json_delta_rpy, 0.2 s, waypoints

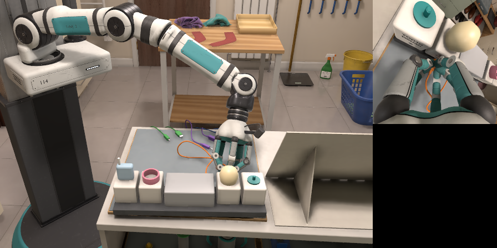R 796 186 916, 33 -56 -76, -90 -44 -6, 7, tips 0 -11 143, 9 -4 143, 6 8 143, -4 14 146, -12 -9 145. Base. Camera 1299 -414 1560, -64 56 -53, 67 75 0

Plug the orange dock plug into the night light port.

{"arm": {"position": {"x": 0.3, "y": -0.1, "z": 0.0}, "rotation": {"roll": 0.0, "pitch": -0.1, "yaw": 0.0}, "grip": 0.00, "thumb": {"thumb_x": 0.0, "thumb_y": 4.7, "thumb_z": -2.7}, "index": {"index_x": -7.3, "index_y": 2.7, "index_z": -4.5}, "middle": {"middle_x": -5.1, "middle_y": -5.3, "middle_z": -4.2}, "ring": {"ring_x": 3.9, "ring_y": -14.3, "ring_z": -7.8}, "little": {"little_x": 11.4, "little_y": 8.8, "little_z": -7.4}}, "base": {"forward": -0.1, "left": 0.1, "turn_left": 0.0}}
